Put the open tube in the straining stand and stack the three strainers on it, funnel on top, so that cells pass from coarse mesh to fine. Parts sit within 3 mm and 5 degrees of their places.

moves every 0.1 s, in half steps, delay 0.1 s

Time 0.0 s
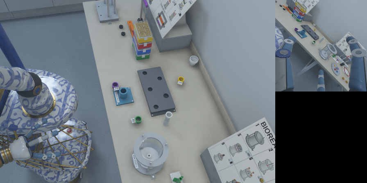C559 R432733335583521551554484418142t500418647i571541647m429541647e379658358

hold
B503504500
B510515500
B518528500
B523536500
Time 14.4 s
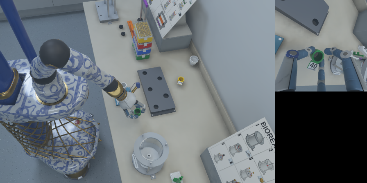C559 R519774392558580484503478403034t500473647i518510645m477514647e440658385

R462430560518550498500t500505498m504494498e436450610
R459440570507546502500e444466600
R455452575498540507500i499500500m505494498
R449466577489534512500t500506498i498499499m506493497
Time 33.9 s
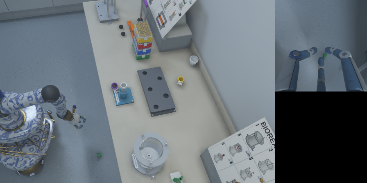C559 R426940434538592513583472452026t500479647i518510647m482511647e403801417

R533566412486476490500
R530570415486476490500
R527572418486476488500
R522576422485474486500
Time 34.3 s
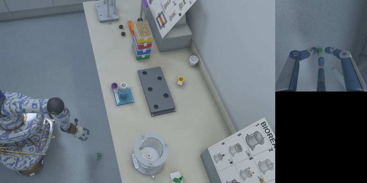C559 R433956415542590511588462471026t500479647i518510647m482511647e407817407

R521580426486472483500
R521584433487472479500
R522588443488472474500
R524588455486472469500
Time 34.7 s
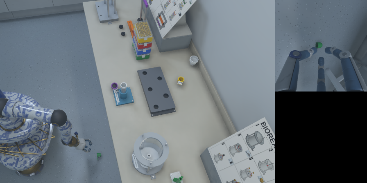C559 R437971402551585512586450491026t500479647i518510647m482511647e407839399

R525578473487474464500
R526564490488480462500
R520542498492488467500
R515520502495494477500
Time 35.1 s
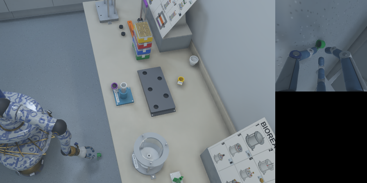C559 R443987397569570515569429512026t500479647i518510647m482511647e401862398

R509506501
R505502503
hold
hold
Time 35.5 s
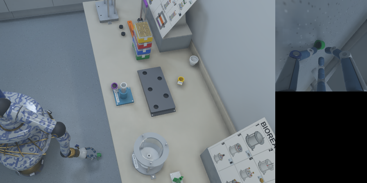C559 R444988397573567515566426513026t500479647i518510647m482511647e400865398

hold
R507504502499502498500
R514510504499504498500
R521516506500506500500
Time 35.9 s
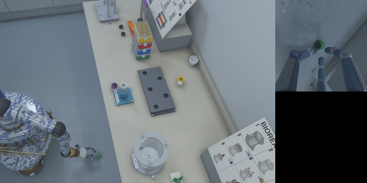C559 R445989398573567514565425513026t500479647i518510647m482511647e400866399

R525520507500506500500
R525516507500504500500
R521512506
R520508502
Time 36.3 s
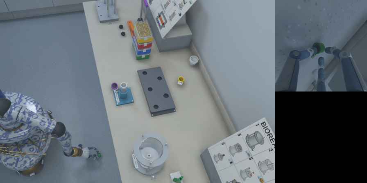C559 R450993399574567512566425510026t500479647i518510647m482511647e398870400

R515508502t500503500i497498500m502498500
R509504501t500505500i495497500m504497500
Rt500505500i495497500m504497500
Rt500505500i495497500m505497500
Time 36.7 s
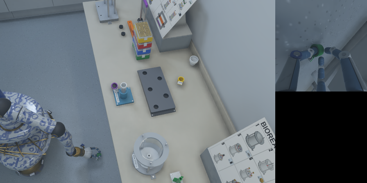C559 R453994399574567512566425510020t500482647i515508647m484509647e398871401

Rt500505500i495497500m505497500
Rt500505500i494497500m505497500
Ri499499499m505497500
Rt500503498i495496496m504497497
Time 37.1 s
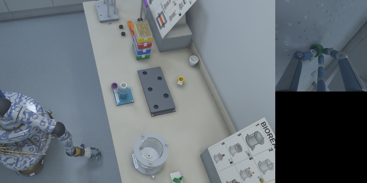C559 R453994399574566512566425510011t500487647i511507648m488507648e398871401

Rt500505496i491493493m508495494
R500490500t500505497i491494495m507496495
R500478500i493496497
R500468500t500505498i496497498m503498499
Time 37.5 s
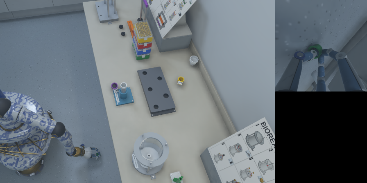C559 R453993399574567512566425510004t500488646i508505645m492505645e399869401

R500462500i496497498m502498499
R500464500m502497499
R500472500t500506497i495496497m503496498
R501486502i494495497
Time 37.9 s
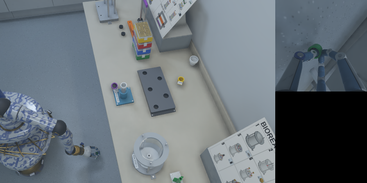C559 R453985399574567512566425510004t500489646i507505645m492505645e402861400

hold
R500500500i495495497
hold
R500496500
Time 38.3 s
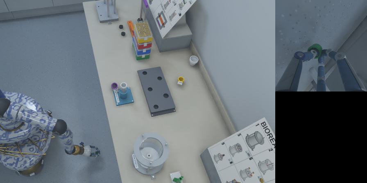C559 R453984399574567512566425510003t500489646i507505646m492505645e402861400

R498488501497498503500
R495474504492496509500t500507497i495494496m504496498
R492446509485492513500
R489422512480486517500
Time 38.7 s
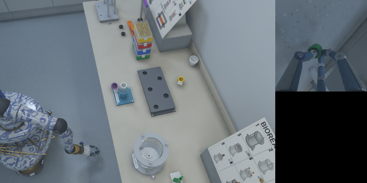C559 R452978400570571510569430517003t500489646i507504646m492504645e406852403

R486402517478482517500e524376557
R485394519476478518500t500508496i494494496m503495498
R486390523476476516500
R485388526477474514500
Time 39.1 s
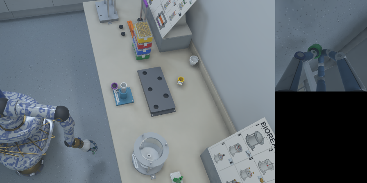C559 R449959403560579507573442536003t500489646i507504646m492504645e409825416

R482388529479474513500
R480388531478472511500
R477390534478472511500
R476392537480472510500
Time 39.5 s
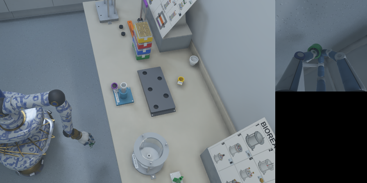C559 R445936409552585505567455559003t500489646i507504646m492504645e402800426

R473392540480470510500t500507496i495493496
R468394539478470509500
R465396542478468509500
R463398543478466511500
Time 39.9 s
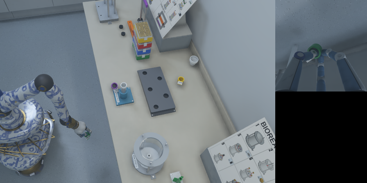C559 R438913418546589502555470578003t500488646i507503645m492504645e387777434

R461398542474464512500
R458400540472464511500
R459400536469464510500i496494496m502496498
R460400532468464510500e394440464
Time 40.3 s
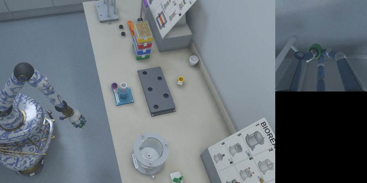C559 R430891426539592496534489593003t500488646i507503645m492504645e365759433

R460398525463466509500e399452458
R462396518459468509500
R465392515458472507500
R466392511458476507500
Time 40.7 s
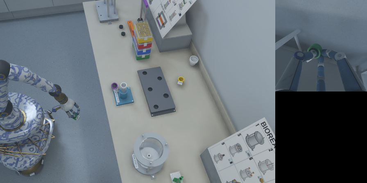C559 R421869431536591480510517598003t500488646i507503645m492504645e344750426

R467398508460480506500
R468410506464486505500
R476432503473492502500
R486456502484496501500
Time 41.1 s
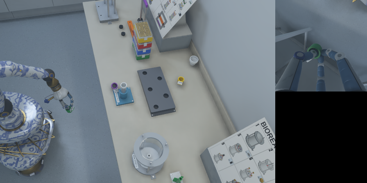C559 R413847432537584461496544590003t500488646i507503645m492504645e332748422

R494478502
R498492501496500501500
hold
hold
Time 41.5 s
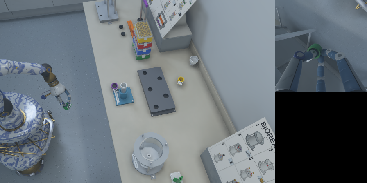C559 R413844432537583458495547588003t500488646i507503645m492504645e331748421

Rt500508496i497494497m502496498
hold
hold
R500498500
R500492500e500494500
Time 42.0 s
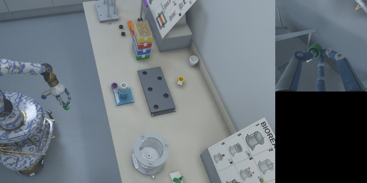C559 R413844432537583458495547588003t500488646i507503645m492504645e331748421

R500486500e500486500
R500480500e500480500
R500476500e500474500
R500468500e500468500
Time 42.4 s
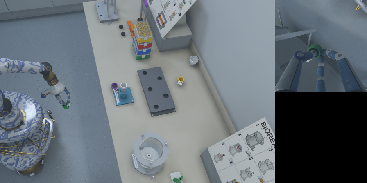C559 R413840432537583458495547588003t500488646i507503645m492504645e331744421

R500462500e500462500
R500456500e497458499
R500450500e497458497
R500450500e497458497
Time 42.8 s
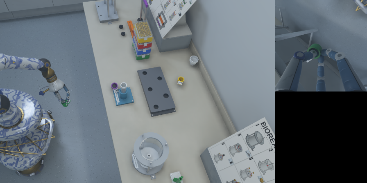C559 R413831432537583458495547588003t500488646i507503645m492504645e331735421

R500454500e497458499
R500460500e500458500
R500458500e500458500
R500456500e500458500
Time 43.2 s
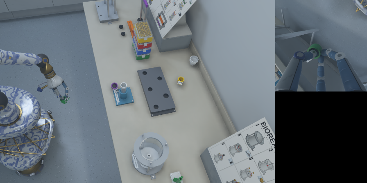C559 R413821432537583458495547588003t500488646i507503645m492504645e330726421

R499456498e500458500
R500458500e500458500
R500460500e501458502
R500458500e500458500
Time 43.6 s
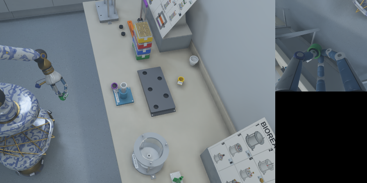C559 R413811432537583458495547588003t500488646i507503645m492504645e330717421

R500458500e500458500
R500456500e500458500
R502458499e500458500
R500460500e500458500
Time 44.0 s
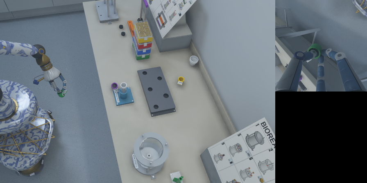C559 R413803432537583458495547588003t500488646i507503645m492504645e330708421

R500462500e500458500
R500460500e500458500
R500456500e500458500
R500456500e500458500
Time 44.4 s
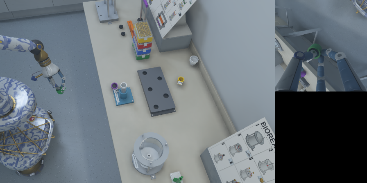C559 R413794432537583458495547588003t500488646i507503645m492504645e330699421

R500458500e500458500
R500460500e500458500
R500458500e500458500
R500458500e500458500
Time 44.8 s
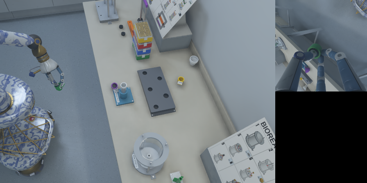C559 R413784432537583458495547588003t500488646i507503645m492504645e330690421

R500456500e499458498
R499458498e500458500
R500458500e500458500
R500460500e501458502
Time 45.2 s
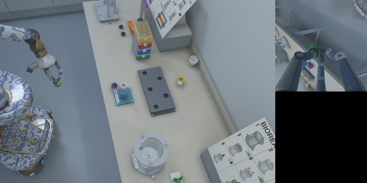C559 R413775432537583458495547588003t500488646i507503645m492504645e330681421

R500460500e500458500
R500458500e500458500
R500458500e500458500
R500456500e500458500
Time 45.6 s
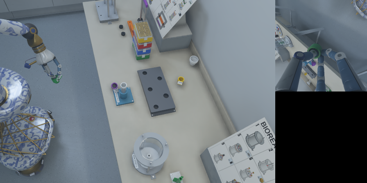C559 R413767432537583458495547588003t500488646i507503645m492504645e330672421

R500456500e500458500
R500458500e500458500
R500460500e500458500
R500460500e500458500
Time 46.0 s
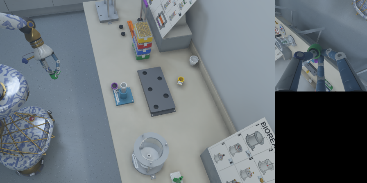C559 R413758432537583458495547588003t500488646i507503645m492504645e330663421

R500458500e500458500
R500458500e500458500
R500460500e500458500
R500466500e503460503
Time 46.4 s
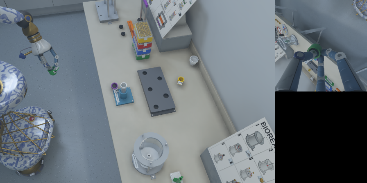C559 R413748432537583458495547588003t500488646i507503645m492504645e331654421

R500472500e506462505
R500480500e503472501
R500486500e500484500
Rt500509496i498494498
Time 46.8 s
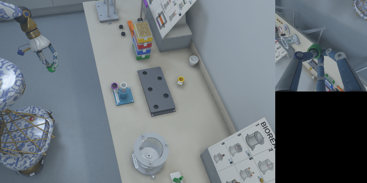C559 R413745433537583458495547588003t500488646i507503645m492504645e331648422

hold
hold
Rt500508496i498495498
Rt500506497i499497499m500498499
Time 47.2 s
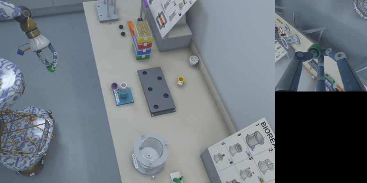C559 R413745432537583458495547588003t500489646i508503645m492504645e331648421

hold
B502500500
Rt500507497m501497499 B506500500
B512500500
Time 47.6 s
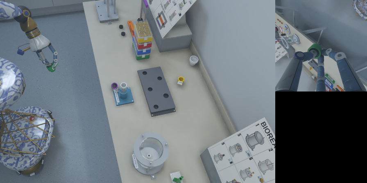C559 R414744432537583458495547588004t500489646i508504646m491504645e332648421

B518500500
B524500500
B529500500
B534500500
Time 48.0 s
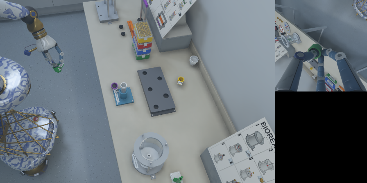C559 R423744432537583458495547588004t500489646i508504646m491504645e342648421

B538500500
B542500501
B545500501
B547500500
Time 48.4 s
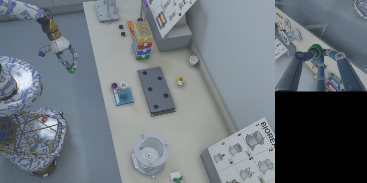C559 R441744431537583458495547588004t500489646i508504646m491504645e360648420

B549500500
B549500500
B549500500
B549500500
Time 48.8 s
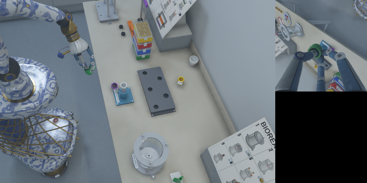C559 R465744429537583458495547588004t500489646i508504646m491504645e381648419

Ri498495498m501498499 B547500500
B544500501
B541500501
B538500500
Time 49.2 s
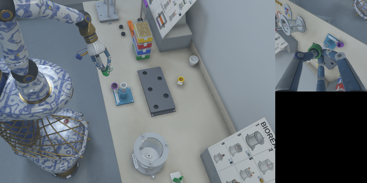C559 R481744429537583458495547588003t500489646i508504646m492505645e400648417

B534500500
B529500500
B523500500
B518500500
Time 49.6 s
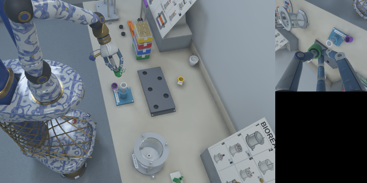C559 R494744428537583458495547588003t500489646i508504646m492505645e413648417

B512500500
B506500500
hold
hold
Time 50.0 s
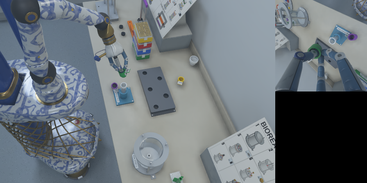C559 R497744428537583458495547588003t500489646i508504646m492505645e416648417

hold
R503508501504500505500
R505518503510500512500
R510534505517500520500
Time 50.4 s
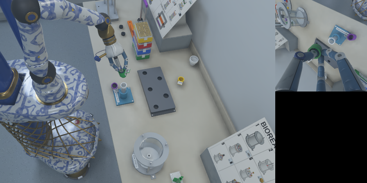C559 R498746428534586461493544590003t500489646i508504646m492505645e418648417

R513548508523500528500
R515556508527500532500
R515552508527500532500t500507496i497494497m502496498
R513538507522500523500t500508496i496494497m503495498
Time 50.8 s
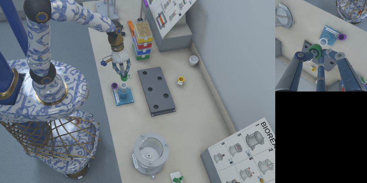C559 R500758430514596477486525596003t500489646i508504646m492505645e429650420

R508524504515500514500i495493496
R503512501
hold
R500502500
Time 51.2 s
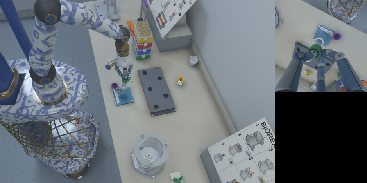C559 R501761431508598483484518597003t500489646i507504645m492504645e433651421

hold
hold
hold
R495506497
R492514494503500501500
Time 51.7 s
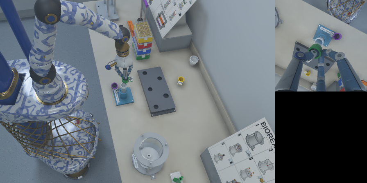C559 R501762431508598483484518597003t500489646i507504645m492504645e433651421

R491520492
R493524492
R496522495i496494497
R499518498
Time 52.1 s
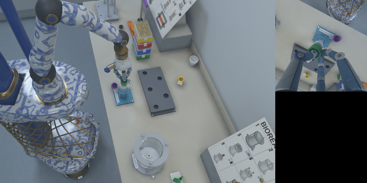C559 R499766429507598484484517597003t500489646i507504645m492504645e435652421

R500516500
R498516501
R498510501
R500504500
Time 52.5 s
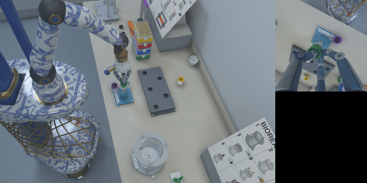C559 R499770429507598484484517597003t500489646i507504645m492504645e437653422

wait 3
R500502500t500504498i498497499m501498499
Rt500499500i499500500m501500500
R499500504i501500500m499500500
R498500507
